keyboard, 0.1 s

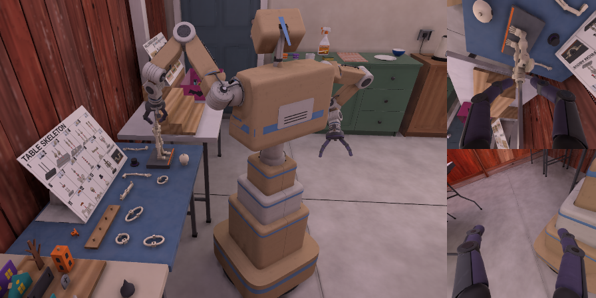R 575 827 1282, -16 51 -85, -91 26 32, 126, tips 0 -74 146, 0 74 147. L -334 636 1294, -16 90 40, -92 1 -39, 29, tips 0 23 146, 0 -22 146. Base. Camera 881, 0 53 85, 100 1 0

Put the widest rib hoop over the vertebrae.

L> a1 r1 s21 k1 q6 x1
